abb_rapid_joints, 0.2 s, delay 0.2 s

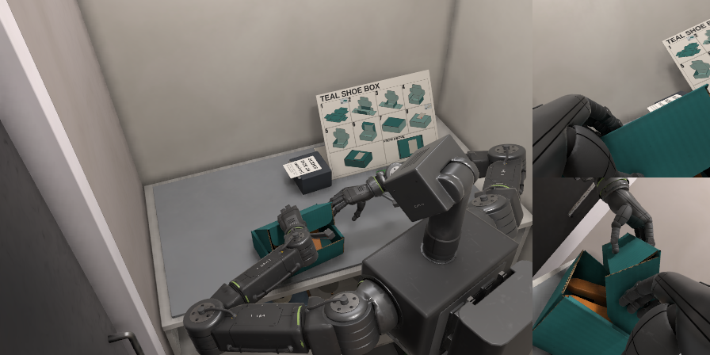R joints 59 66 -78 117 116 -24 -50, 457 -119 108, 17 43 -89, 33 83 46, 70, tips 13 -2 104, 18 81 106, 3 81 105, -11 81 102, -23 82 89. L joints 69 48 -87 134 7 -61 96, 479 27 170, 38 -44 -82, -87 15 -48, 38, tips 13 -14 105, 17 -64 105, 4 -65 105, -11 -66 102, -23 -66 91. Torso joints 728. Base. Camera -301 579 1203, 64 -38 -67, -57 -81 -9
T_ROB_R: MoveAbsJ [59.1,66.5,-77.9,116.6,115.7,-23.7,-49.6], vmax, fine, tool0;
T_ROB_R: g_MoveTo 70.1;
T_ROB_R: Set_thumb [12.5,-1.8,104.2];
T_ROB_R: Set_index [17.6,80.9,105.5];
T_ROB_R: Set_middle [3.1,80.9,105.0];
T_ROB_R: Set_ring [-10.8,81.4,101.7];
T_ROB_R: Set_little [-23.3,81.7,89.0];
T_ROB_L: MoveAbsJ [69.1,47.9,-86.6,134.4,6.8,-60.6,96.4], vmax, fine, tool0;
T_ROB_L: g_MoveTo 38.3;
T_ROB_L: Set_thumb [12.6,-13.5,104.5];
T_ROB_L: Set_index [17.3,-63.8,105.3];
T_ROB_L: Set_middle [3.7,-65.1,105.3];
T_ROB_L: Set_ring [-10.6,-65.9,102.3];
T_ROB_L: Set_little [-22.6,-66.0,91.5];
Set_torso [727.9];
Set_base [0.0,0.0,0.0];

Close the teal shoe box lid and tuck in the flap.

T_ROB_R: MoveAbsJ [58.8,66.2,-78.1,116.4,115.4,-23.4,-49.7], vmax, fine, tool0;
T_ROB_R: g_MoveTo 70.9;
T_ROB_R: Set_thumb [12.7,-2.6,105.0];
T_ROB_R: Set_index [17.6,80.9,104.7];
T_ROB_R: Set_middle [2.6,81.9,104.8];
T_ROB_R: Set_ring [-10.8,81.6,101.7];
T_ROB_R: Set_little [-23.3,81.9,89.4];
T_ROB_L: MoveAbsJ [67.1,48.2,-86.9,135.0,2.3,-60.5,97.3], vmax, fine, tool0;
T_ROB_L: g_MoveTo 34.9;
T_ROB_L: Set_thumb [11.9,-15.4,104.4];
T_ROB_L: Set_index [17.2,-62.7,105.2];
T_ROB_L: Set_middle [3.7,-63.5,105.0];
T_ROB_L: Set_ring [-10.6,-65.0,102.3];
T_ROB_L: Set_little [-22.8,-66.6,91.5];
